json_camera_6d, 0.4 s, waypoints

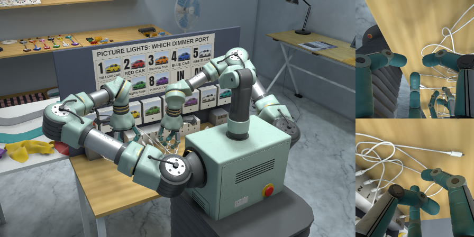R -34 107 1533, -10 85 52, -41 44 -80, 30, tips 0 28 102, 18 10 146, -18 10 147. L -208 106 1372, 0 89 46, -65 -35 67, 28, tips 0 22 133, 20 -11 132, -19 -11 133. Base. Camera 924, 0 -88 -47
{"right": {"position": [-0.034, 0.107, 1.533], "rotation": [0.907, 0.293, -0.303, -0.410, 0.440, -0.799], "gripper": 0.030, "thumb": [0.000, 0.028, 0.102], "index": [0.018, 0.010, 0.146], "middle": [-0.018, 0.010, 0.147]}, "left": {"position": [-0.208, 0.106, 1.372], "rotation": [-0.758, 0.299, -0.579, -0.652, -0.355, 0.670], "gripper": 0.028, "thumb": [0.000, 0.022, 0.133], "index": [0.020, -0.011, 0.132], "middle": [-0.019, -0.011, 0.133]}, "base": [0.000, 0.000, 0.000]}

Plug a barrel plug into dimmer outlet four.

{"right": {"position": [-0.065, 0.190, 1.548], "rotation": [0.815, 0.269, -0.514, -0.578, 0.301, -0.759], "gripper": 0.031, "thumb": [0.000, 0.028, 0.102], "index": [0.018, 0.011, 0.147], "middle": [-0.018, 0.011, 0.147]}, "left": {"position": [-0.208, 0.106, 1.371], "rotation": [-0.758, 0.299, -0.579, -0.652, -0.354, 0.670], "gripper": 0.028, "thumb": [0.000, 0.022, 0.133], "index": [0.019, -0.011, 0.132], "middle": [-0.019, -0.010, 0.132]}, "base": [0.000, 0.000, 0.000]}
